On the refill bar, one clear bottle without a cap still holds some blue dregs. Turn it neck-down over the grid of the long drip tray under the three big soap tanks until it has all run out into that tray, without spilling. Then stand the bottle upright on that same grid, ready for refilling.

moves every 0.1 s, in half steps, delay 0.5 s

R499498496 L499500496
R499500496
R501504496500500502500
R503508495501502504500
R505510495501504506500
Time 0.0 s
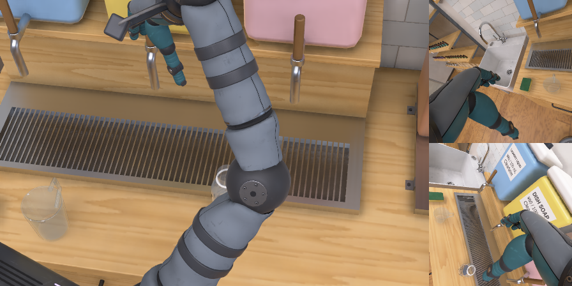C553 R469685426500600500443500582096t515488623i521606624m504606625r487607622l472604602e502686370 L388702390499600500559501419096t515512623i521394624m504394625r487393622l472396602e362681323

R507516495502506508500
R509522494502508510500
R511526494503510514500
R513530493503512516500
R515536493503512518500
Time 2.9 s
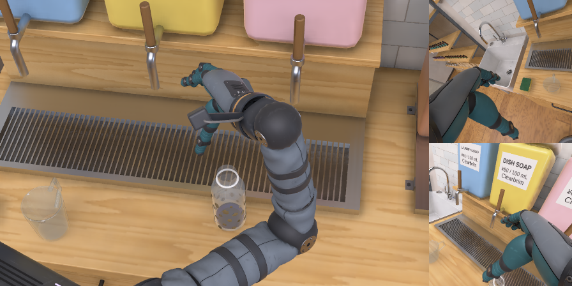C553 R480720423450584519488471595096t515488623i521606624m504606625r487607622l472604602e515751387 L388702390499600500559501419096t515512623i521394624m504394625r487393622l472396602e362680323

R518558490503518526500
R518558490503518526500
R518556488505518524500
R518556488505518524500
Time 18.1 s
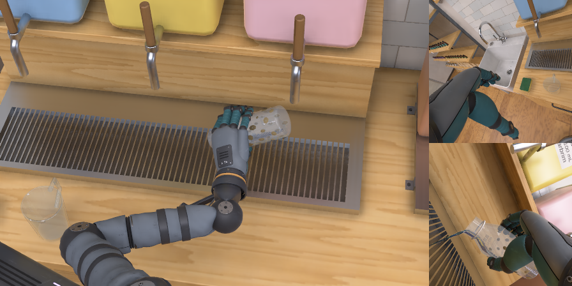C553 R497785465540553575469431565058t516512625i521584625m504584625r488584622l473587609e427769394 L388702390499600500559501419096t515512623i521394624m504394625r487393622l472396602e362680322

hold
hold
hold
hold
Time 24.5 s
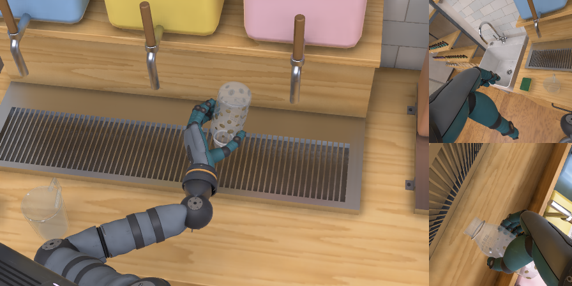C553 R491778466569510572429485569058t516512625i521584625m504584625r488584622l473587609e417768385 L388702390499600500559501419096t515512623i521394624m504394625r487393622l472396602e362680323

hold
hold
hold
hold
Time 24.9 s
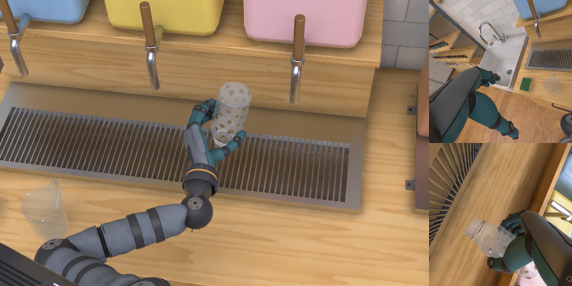C553 R491778466569510572429485569058t516512625i521584625m504584625r488584622l473587609e417768385 L388702390499600500559501419096t515512623i521394624m504394625r487393622l472396602e362680323

hold
hold
hold
hold
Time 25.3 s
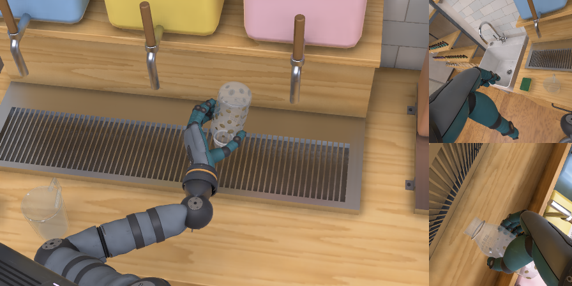C553 R491778466569510572429485569058t516512625i521584625m504584625r488584622l473587609e417768385 L388702390499600500559501419096t515512623i521394624m504394625r487393622l472396602e362680323

hold
hold
hold
hold
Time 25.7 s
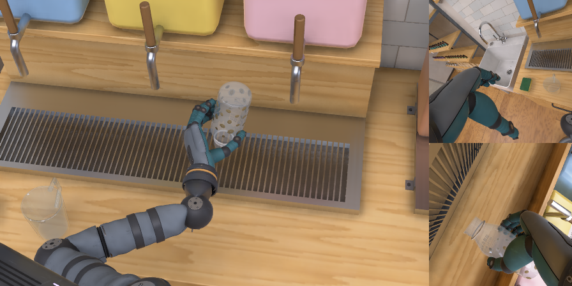C553 R491778466569510572430485569058t516512625i521584625m504584625r488584622l473587609e417768385 L388702390499600500559501419096t515512623i521394624m504394625r487393622l472396602e362680323

hold
hold
hold
hold
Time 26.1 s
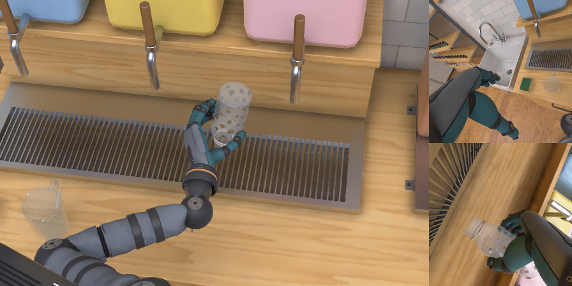C553 R491778466569510572430485569058t516512625i521584625m504584625r488584622l473587609e417768385 L388702390499600500559501419096t515512623i521394624m504394625r487393622l472396602e362680323

hold
hold
hold
hold
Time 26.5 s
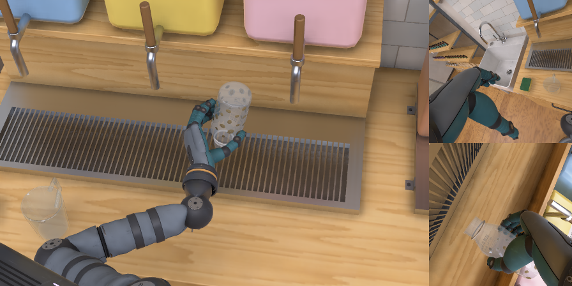C553 R491778466569510572430485569058t516512625i521584625m504584625r488584622l473587609e417768385 L388702390499600500559501419096t515512623i521394624m504394625r487393622l472396602e362680323

hold
hold
hold
hold
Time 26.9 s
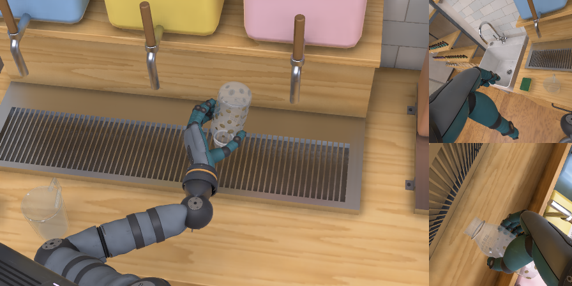C553 R491778466569510572429485569058t516512625i521584625m504584625r488584622l473587609e417768385 L388702390499600500559501419096t515512623i521394624m504394625r487393622l472396602e362680323

hold
hold
hold
hold
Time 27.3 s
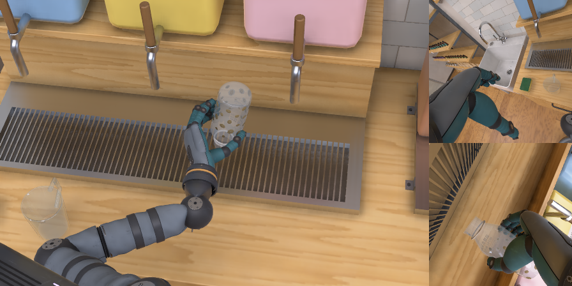C553 R491778466569510572429485569058t516512625i521584625m504584625r488584622l473587609e417768385 L388702390499600500559501419096t515512623i521394624m504394625r487393622l472396602e362680323

hold
hold
hold
hold
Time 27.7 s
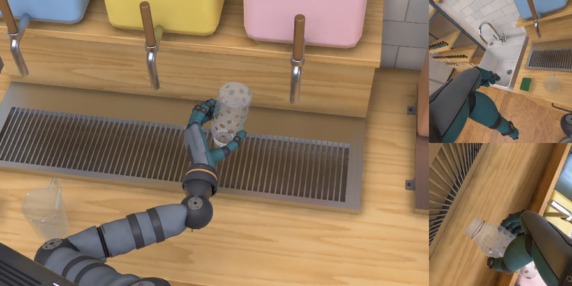C553 R491778466569510572429485569058t516512625i521584625m504584625r488584622l473587609e417768385 L388702390499600500559501419096t515512623i521394624m504394625r487393622l472396602e362680323

hold
hold
hold
hold
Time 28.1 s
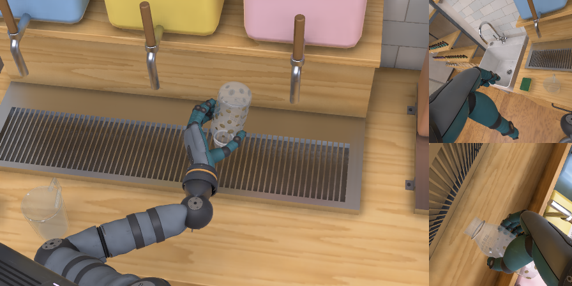C553 R491778466569510572429485569058t516512625i521584625m504584625r488584622l473587609e417768385 L388702390499600500559501419096t515512623i521394624m504394625r487393622l472396602e362680323

hold
hold
hold
hold
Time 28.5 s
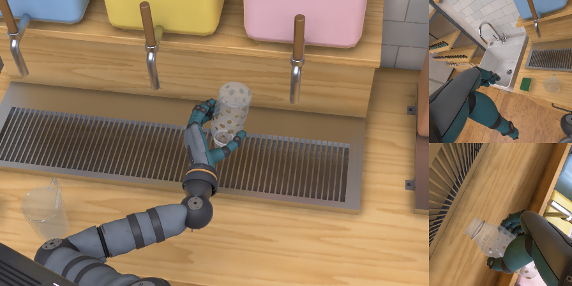C553 R491778466569510572429485569058t516512625i521584625m504584625r488584622l473587609e417768385 L388702390499600500559501419096t515512623i521394624m504394625r487393622l472396602e362680323

hold
hold
hold
hold
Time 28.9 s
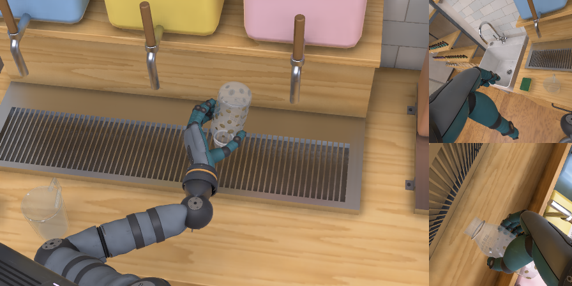C553 R491778466569510572429485569058t516512625i521584625m504584625r488584622l473587609e417768385 L388702390499600500559501419096t515512623i521394624m504394625r487393622l472396602e362680323

hold
hold
hold
hold
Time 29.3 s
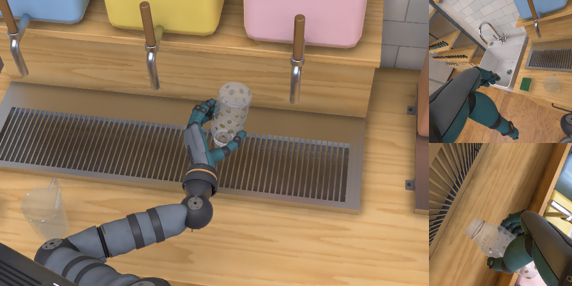C553 R491778466569510572429485569058t516512625i521584625m504584625r488584622l473587609e417768385 L388702390499600500559501419096t515512623i521394624m504394625r487393622l472396602e362680323

hold
hold
hold
hold
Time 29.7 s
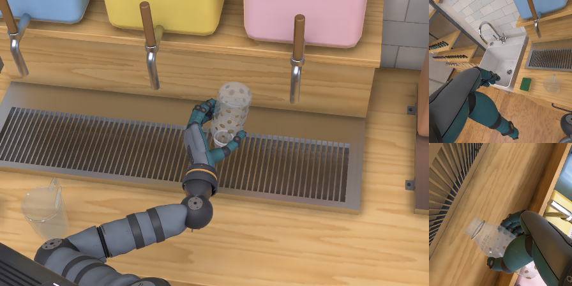C553 R491778466569510572429485569058t516512625i521584625m504584625r488584622l473587609e417768385 L388702390499600500559501419096t515512623i521394624m504394625r487393622l472396602e362680323

hold
hold
hold
hold
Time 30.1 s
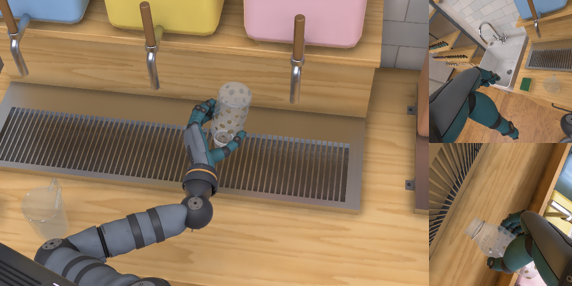C553 R491778466569510572429485569058t516512625i521584625m504584625r488584622l473587609e417768385 L388702390499600500559501419096t515512623i521394624m504394625r487393622l472396602e362680323

hold
hold
hold
hold
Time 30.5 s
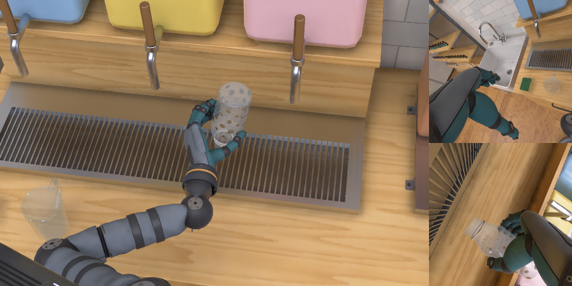C553 R491778466569510572429485569058t516512625i521584625m504584625r488584622l473587609e417768385 L388702390499600500559501419096t515512623i521394624m504394625r487393622l472396602e362680323

hold
hold
hold
hold
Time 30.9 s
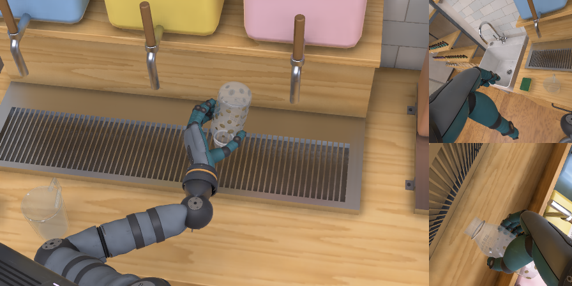C553 R491778466569510572429485569058t516512625i521584625m504584625r488584622l473587609e417768385 L388702390499600500559501419096t515512623i521394624m504394625r487393622l472396602e362680323

hold
hold
hold
hold
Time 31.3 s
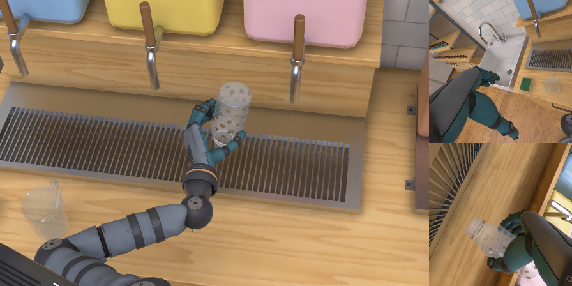C553 R491778466569510572429485569058t516512625i521584625m504584625r488584622l473587609e417768385 L388702390499600500559501419096t515512623i521394624m504394625r487393622l472396602e362680323

R500498498500500502500
R502498498501500504500
R503498495500500508500
R503498495501500514500e500484512
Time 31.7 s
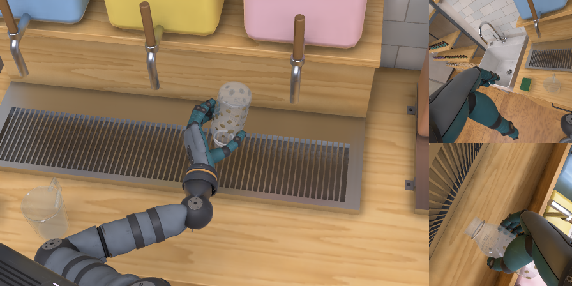C553 R491778466569510572429485569058t516512625i521584625m504584625r488584622l473587609e417768385 L388702390499600500559501419096t515512623i521394624m504394625r487393622l472396602e362680323

R503498495504500520500e500468522
R506498497505500524500e501460528
R506498497503500528500e506460529
R507500497502500532500
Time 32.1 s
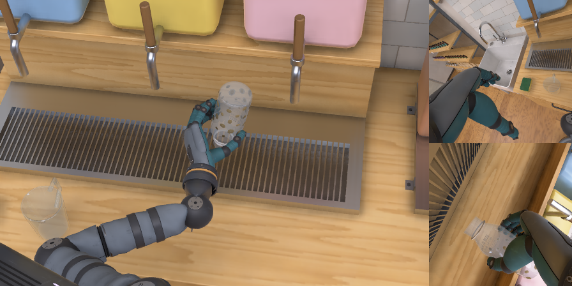C553 R491778466568512572430483569058t516512625i521584625m504584625r488584622l473587609e418767386 L388702390499600500559501419096t515512623i521394624m504394625r487393622l472396602e362680323

R509500494505500534500
R511502494505500534500
R513504493505500536500
R511506496505500536500
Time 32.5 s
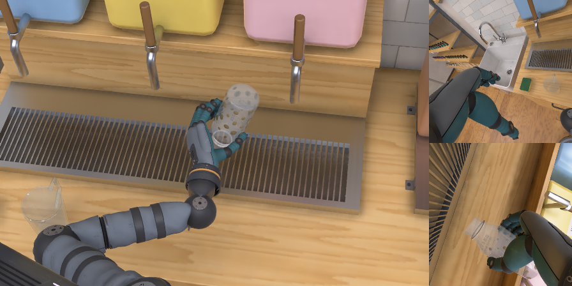C553 R492779466566519572433473569058t516512625i521584625m504584625r488584622l473587609e418762390 L388702390499600500559501419096t515512623i521394624m504394625r487393622l472396602e362680323

R511508496505500536500
R513508495505500536500
R513508493505500536500e525484524
R513508493503500536500
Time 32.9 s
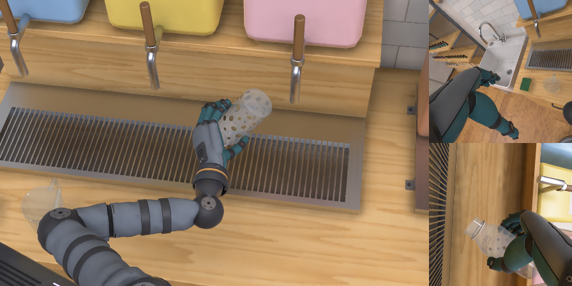C553 R494780465558535573444453568058t516512625i521584625m504584625r488584622l473587609e422757396 L388702390499600500559501419096t515512623i521394624m504394625r487393622l472396602e362680322

R513508495503500534500
R511508496505500534500
R511508494505500536500
R511510494505500536500e528484519
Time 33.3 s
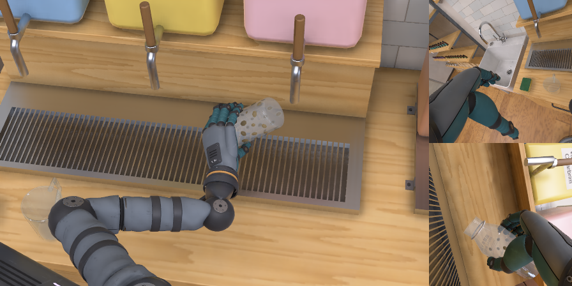C553 R496783465548546575457438566058t516512625i521584625m504584625r488584622l473587609e425755399 L388702390499600500559501419096t515512623i521394624m504394625r487393622l472396602e362680322

R511510496505500536500
R509508496505500536500
R507504495505500536500
R505502495503500536500
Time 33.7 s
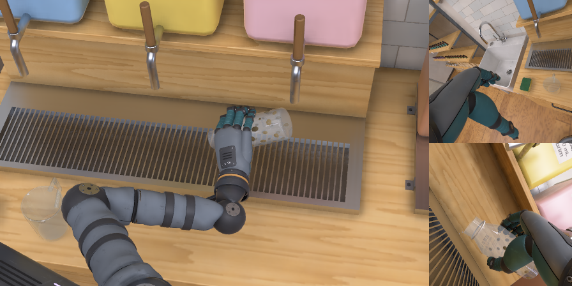C553 R498786465535555576475427564058t516512625i521584625m504584625r488584622l473587609e431753404 L388702390499600500559501419096t515512623i521394624m504394625r487393622l472396602e362680322

R504498497503500536500
R502494498505500534500e523478512
R499490496505500534500
R499486496505500536500
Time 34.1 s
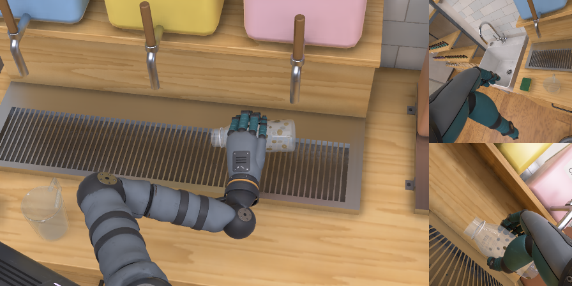C553 R499789464518560578497421561058t516512625i521584625m504584625r488584622l473587609e437750408 L388702390499600500559501419096t515512623i521394624m504394625r487393622l472396602e362680322

R499486496505500536500
R498488498505500536500
R498486498505500536500
R499488496505500536500e520476506
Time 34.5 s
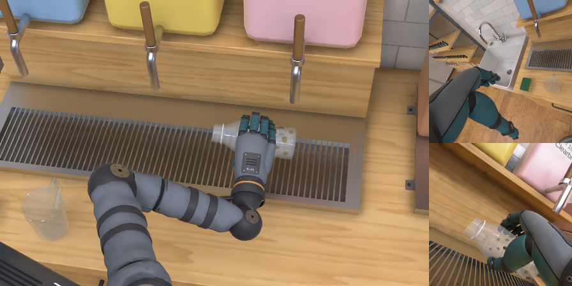C553 R499789464502560580519421559058t516512625i521584625m504584625r488584622l473587609e442747410 L388702390499600500559501419096t515512623i521394624m504394625r487393622l472396602e362680322

R499490496505500536500e520474506
R498490498505500534500e522474506
R497490496503500534500e517478503
R497488496505500536500e519484502
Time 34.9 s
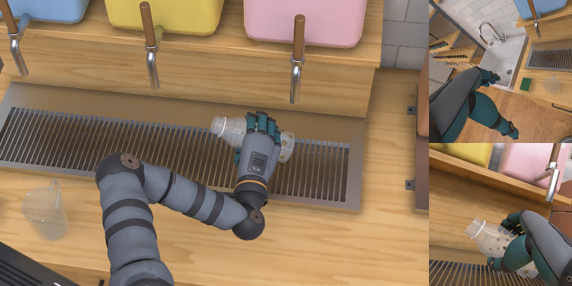C553 R498786465484554582543429556058t516512625i521584625m504584625r488584622l473587609e447741412 L388702390499600500559501419096t515512623i521394624m504394625r487393622l472396602e362680322

R497490496505500536500e519482502
R498494498505500536500
R496496499505500536500
R495498497505500536500
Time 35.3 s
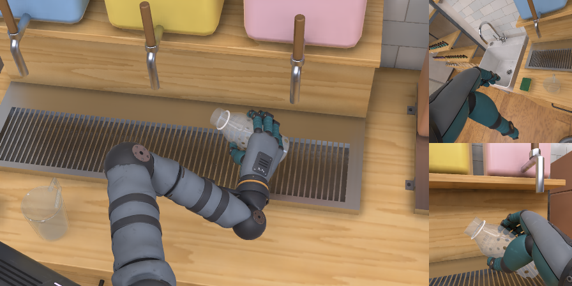C553 R497784465472546584559439553058t516512625i521584625m504584625r488584622l473587609e451737413 L388702390499600500559501419096t515512623i521394624m504394625r487393622l472396602e362680322

R495500497505500536500
R495502497505500534500
R496504499505498534500
R495506497502500532500e522494500
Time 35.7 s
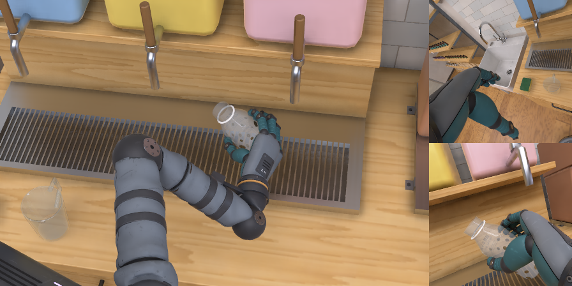C553 R495782465460534585573456552058t516512625i521584625m504584625r488584622l473587609e455733414 L388702390499600500559501419096t515512623i521394624m504394625r487393622l472396602e362680322

R495508497503500528500
R495508497503500524500e506508501
R496508499502500520500e494514501
R496506499501500516500e496512501
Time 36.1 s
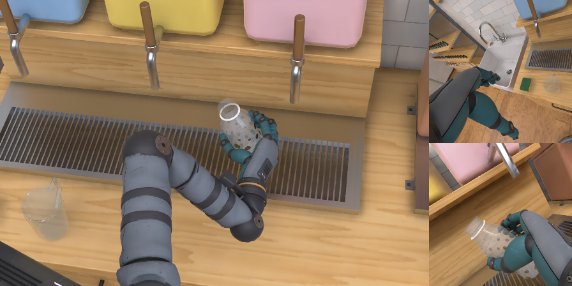C553 R494781465453519586583476550058t516512625i521584625m504584625r488584622l473587609e459730414 L388702390499600500559501419096t515512623i521394624m504394625r487393622l472396602e362680322

R497504496502500510500e496510501
R499502496501500506500e488514500
R499504496e488516500
R499506496e490514500
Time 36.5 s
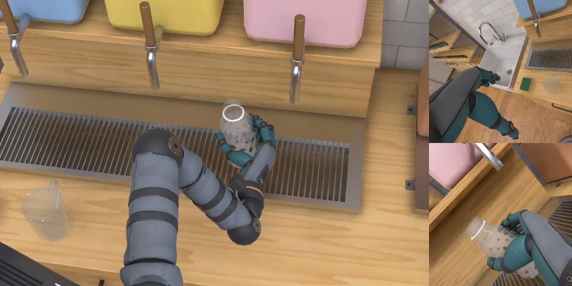C553 R493783465450506586586494550058t516512625i521584625m504584625r488584622l473587609e462730414 L388702390499600500559501419096t515512623i521394624m504394625r487393622l472396602e362680322

Re492512500
hold
hold
hold
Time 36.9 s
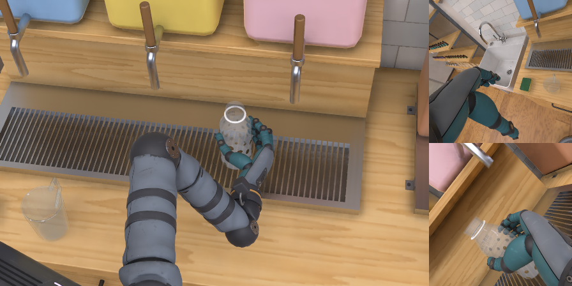C553 R492784465450500586586501550058t516512625i521584625m504584625r488584622l473587609e461733414 L388702390499600500559501419096t515512623i521394624m504394625r487393622l472396602e362680322

hold
hold
hold
hold
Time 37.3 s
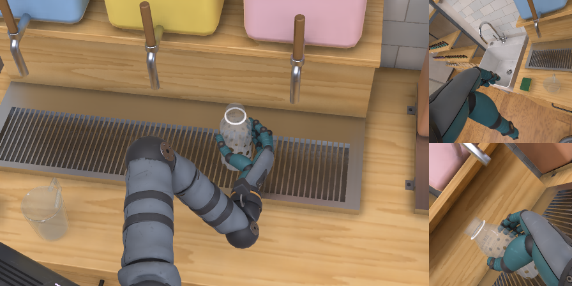C553 R492785465450500586586501550058t516512625i521584625m504584625r488584622l473587609e459735414 L388702390499600500559501419096t515512623i521394624m504394625r487393622l472396602e362681322

hold
hold
hold
hold
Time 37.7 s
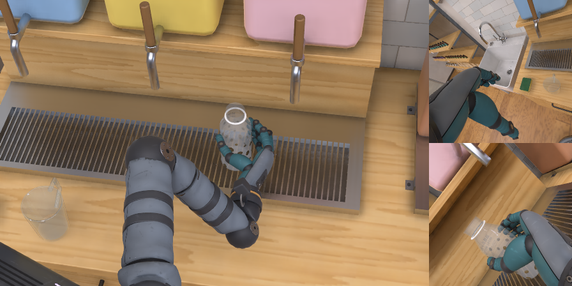C553 R492785465450500586586501550058t516512625i521584625m504584625r488584622l473587609e459735414 L388702390499600500559501419096t515512623i521394624m504394625r487393622l472396602e362681322

hold
hold
hold
hold
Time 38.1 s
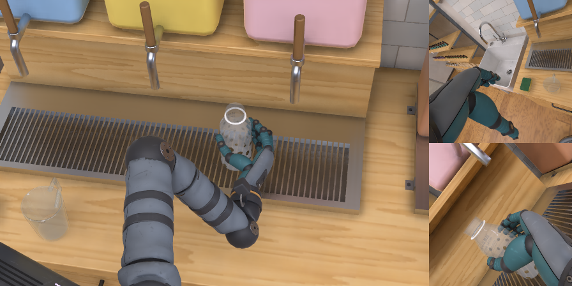C553 R492785465450500586586501550058t516512625i521584625m504584625r488584622l473587609e459735414 L388702390499600500559501419096t515512623i521394624m504394625r487393622l472396602e362681322

hold
hold
hold
hold
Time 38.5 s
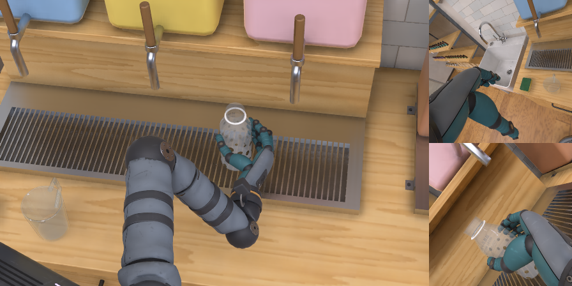C553 R492785465450500586586501550058t516512625i521584625m504584625r488584622l473587609e459735414 L388702390499600500559501419096t515512623i521394624m504394625r487393622l472396602e362681322

hold
R500500498
R500502498e488512500
R499502496e481518498
